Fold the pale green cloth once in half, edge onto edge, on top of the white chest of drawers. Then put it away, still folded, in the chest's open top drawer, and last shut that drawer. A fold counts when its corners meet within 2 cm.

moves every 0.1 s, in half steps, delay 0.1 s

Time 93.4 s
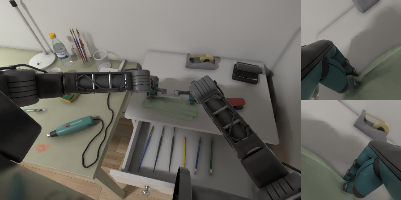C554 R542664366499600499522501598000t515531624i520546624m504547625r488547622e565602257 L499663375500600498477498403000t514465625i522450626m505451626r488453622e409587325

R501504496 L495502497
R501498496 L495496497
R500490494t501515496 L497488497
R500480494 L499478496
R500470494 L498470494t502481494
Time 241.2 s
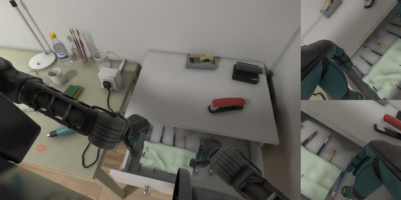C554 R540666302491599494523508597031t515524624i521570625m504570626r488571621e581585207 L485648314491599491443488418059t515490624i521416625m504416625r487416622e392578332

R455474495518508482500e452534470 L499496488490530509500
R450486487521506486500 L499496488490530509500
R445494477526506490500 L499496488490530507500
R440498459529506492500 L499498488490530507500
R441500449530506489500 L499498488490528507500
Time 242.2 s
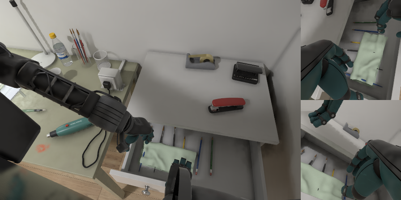C554 R515661283514590541529457585031t515524624i521569625m504570626r488570621e554585180 L484646309476596485419472449059t515490624i521416625m504416625r487416622e392571336

R484514423530500489500
R485518436530500489500
R488526451528500490500
R492546471528500490500
R495568483526500490500
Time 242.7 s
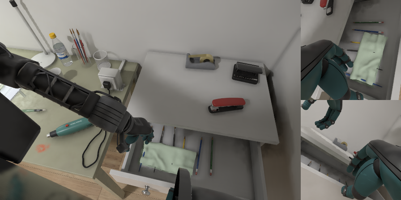C554 R512664267521576562525435572031t515524624i521569625m504570626r488570621e552586180 L484646309476596485419472449059t515490624i521416625m504416625r487416622e392571336

R498580492526500490500
R497582497522500491500
R499566502513500496500
R503548510
R508532519
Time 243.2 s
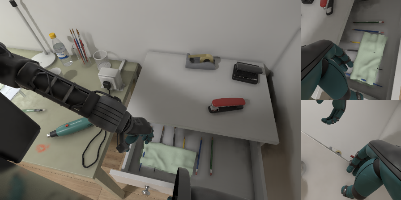C554 R511684266526558577519418555031t515524624i521569625m504570626r488570621e538602194 L484646309476596485419472449059t515490624i521416625m504416625r487416622e392571336

R505522524
R503512516
R502504506 L500500500500502500500
hold
hold
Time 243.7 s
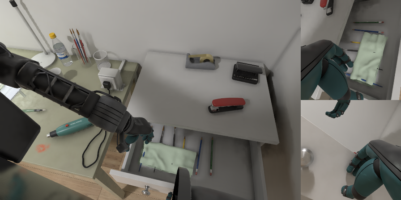C554 R512688270526559577519419555031t515524624i521569625m504570626r488570621e537604196 L484646309476596485419472449059t515490624i521416625m504416625r487416622e392571336

R501500504
R503500510
R505500515
R504500520
R507500529
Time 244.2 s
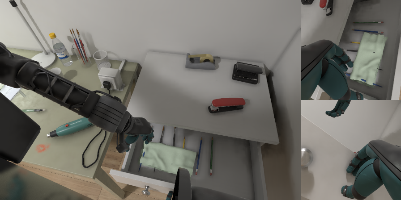C554 R513688271526559577519419555029t515524624i521567625m504569626r488570621e537605197 L484646309476596485419472449059t515490624i521416625m504416625r487416622e392571336

R509500537i500503501
R511500545
R512500549i501504501
R513500557
R514500563e501510518
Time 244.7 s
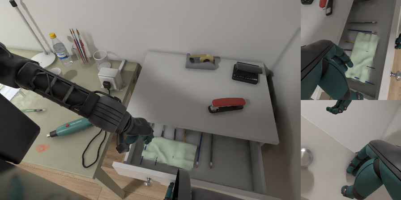C554 R515688281526559577519419555029t515524624i521567625m504569626r488570621e539606201 L484646309476596485419472449059t515490624i521416625m504416625r487416622e392571336

R516500570i501505501e500512523
R516498577m499500500e503512530
R519498584i500506501e502514537
R519498586
R519498586i500507501
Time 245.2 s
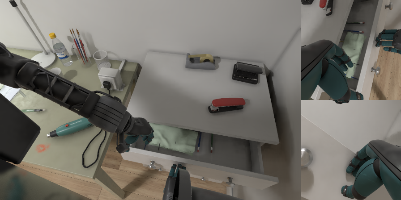C554 R519688299526559577519419555029t515524624i521567625m503569625r488570621e539610209 L484646309476596485419472449059t515490624i521416625m504416625r487416622e392571336

R519498584m501501500
R519498580i500508501
R518498574
R515498564i500508501
R512496555i501508501
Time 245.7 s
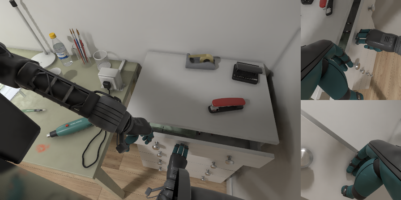C554 R523688317526559577519419556030t515524624i521568625m504570625r488570621e539612218 L484646309476596485419472449059t515490624i521416625m504416625r487416622e392571336

R511498545
R509498537
R508498533
R507498529
R505498526i500505501
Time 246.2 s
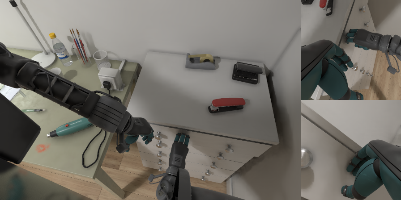C554 R526688328526559577519419556031t515524624i521571625m504570625r488570621e539614225 L484646309476596485419472449059t515490624i521416625m504416625r487416622e392571336

R503500516i500498500
R503502512i500498500
Ri500498500
hold
hold
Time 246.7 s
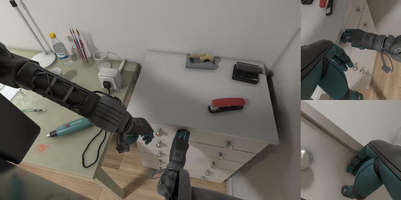C554 R527688332526558577519419555030t515524624i521568625m504570625r488570621e539614228 L484646309476596485419472449059t515490624i521416625m504416625r487416622e392571336

R495496474e498496473
R489492447i500503501m500499500e502492449
R485490429i500501500
R486490431i500499500
R485490434
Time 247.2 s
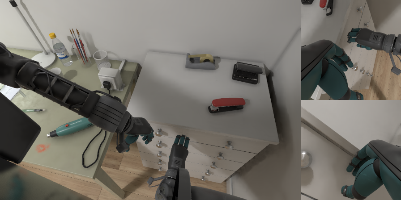C554 R525686323526559576519419556031t515524624i521570626m504569625r488570621e539613220 L484646309476596485419472449059t515490624i521416625m504416625r487416622e392571336

R484490438
R491494461m500501500
R499498488
hold
hold
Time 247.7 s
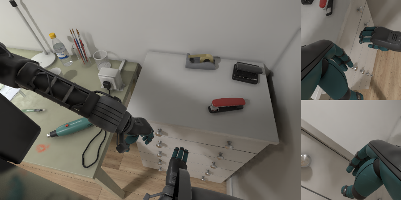C554 R522684310526559577519419556030t515524624i521569626m504569625r488570621e541610211 L484646309476596485419472449059t515490624i521416625m504416625r487416622e392571336

hold
hold
hold
hold
hold
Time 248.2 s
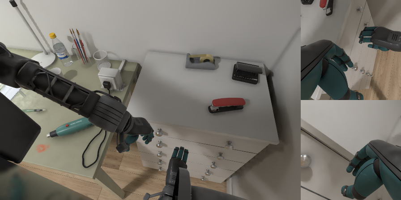C554 R522684310526559577519419555030t515524624i521569626m504570625r488570621e541610211 L484646309476596485419472449059t515490624i521416625m504416625r487416622e392571336

hold
hold
hold
hold
